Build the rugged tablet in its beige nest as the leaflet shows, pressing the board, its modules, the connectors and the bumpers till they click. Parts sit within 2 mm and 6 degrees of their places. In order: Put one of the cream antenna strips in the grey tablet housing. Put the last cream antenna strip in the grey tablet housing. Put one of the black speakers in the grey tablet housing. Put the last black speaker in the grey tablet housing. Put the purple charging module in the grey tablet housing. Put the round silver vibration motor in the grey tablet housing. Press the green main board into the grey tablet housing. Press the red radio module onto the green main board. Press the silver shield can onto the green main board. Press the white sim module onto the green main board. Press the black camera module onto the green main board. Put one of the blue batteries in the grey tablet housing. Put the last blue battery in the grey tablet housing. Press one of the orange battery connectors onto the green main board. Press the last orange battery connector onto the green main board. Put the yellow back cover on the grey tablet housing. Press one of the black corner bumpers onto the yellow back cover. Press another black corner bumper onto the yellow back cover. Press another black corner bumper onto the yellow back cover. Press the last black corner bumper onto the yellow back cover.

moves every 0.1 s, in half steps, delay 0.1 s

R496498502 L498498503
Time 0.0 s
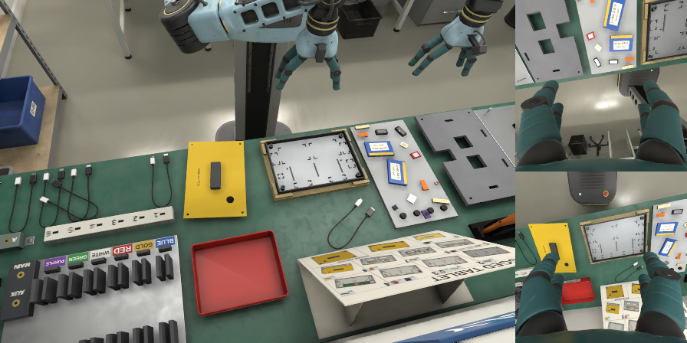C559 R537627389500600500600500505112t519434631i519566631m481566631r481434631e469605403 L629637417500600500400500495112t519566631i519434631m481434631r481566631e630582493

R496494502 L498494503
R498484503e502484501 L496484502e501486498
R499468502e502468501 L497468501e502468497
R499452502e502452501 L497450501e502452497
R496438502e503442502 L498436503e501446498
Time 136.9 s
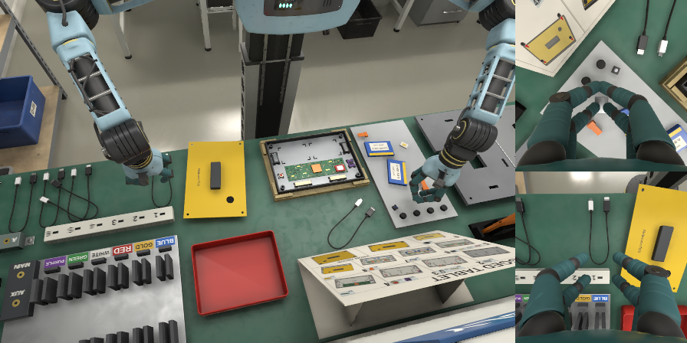C559 R444674349494597524597500522031t519476631i519524631m481524631r481476631e413593399 L625691349485597479419500559000t519502629i519493630m481491632r481511632e651598424

hold
L499484502
L495468504500498500500
L475458511500490500500
L448462521500478500500
L422474531500468500500e500482496
L402486540502460501500
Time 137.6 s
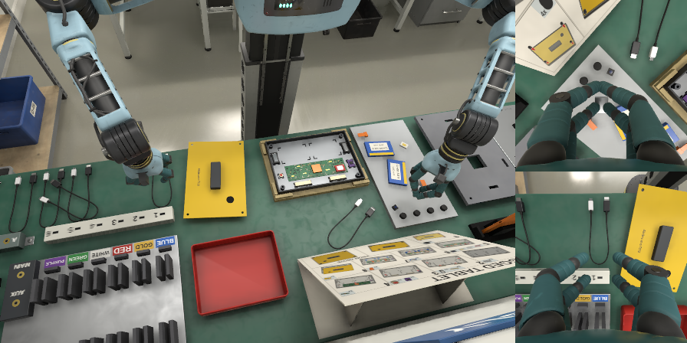C559 R444674349494597524597500522031t519476631i519524631m481524631r481476631e413593399 L621685350486597478416500554000t519502629i519493630m481491632r481511632e652595426

L391494543501456503500
L388498545501454503500
L386498544500452500500
L388500545500452500500
L389500544500452500500
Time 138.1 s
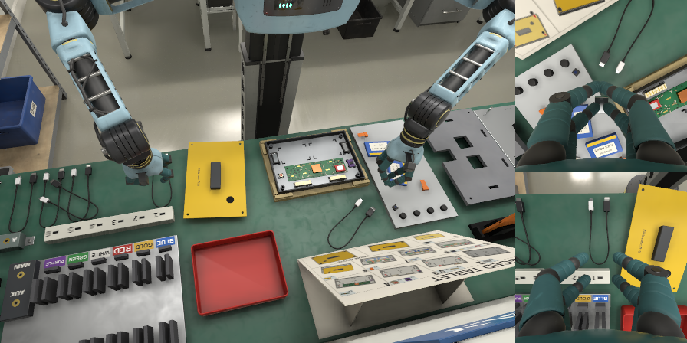C559 R444674349494597524597500522031t519476631i519524631m481524631r481476631e413593399 L599684358494597475403500526000t519502629i519493630m481491632r481511632e650595421

L389500544499452502500
L387500543499452502500
L391504543499454502500e433540436
L410524535499462502500e435542445
L434544529502472501500
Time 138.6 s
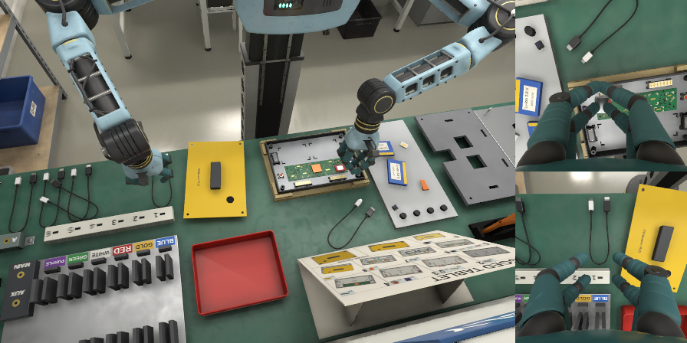C559 R444674349494597524597500522031t519476631i519524631m481524631r481476631e413593399 L576684367503597474400500491000t519502629i519493630m481491632r481511632e640603409

L464554518502482501500
L484550511
L497532505
L501516503
hold
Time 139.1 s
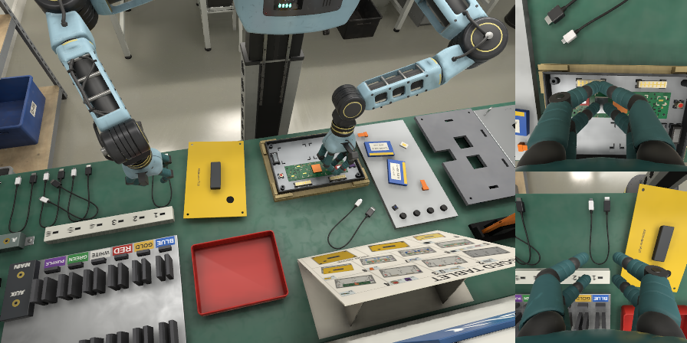C559 R444674348494597524597500522031t519476631i519524631m481524631r481476631e413593399 L567693370506597475403500478000t519502629i519493630m481491632r481511632e631610404

hold
hold
hold
hold
hold
L502498501
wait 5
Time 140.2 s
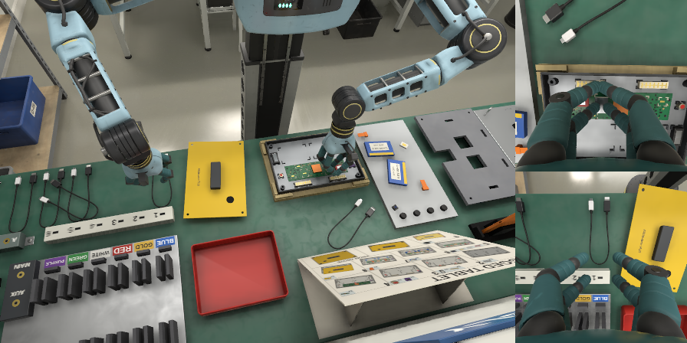C559 R444674349494597524597500522031t519476631i519524631m481524631r481476631e413593399 L567694370505597475402500478000t519502629i519493630m481491632r481511632e631610404

hold
L501504503500502500500
L501508503502504501500
L501508503
L502508501
L502508501
L501508503
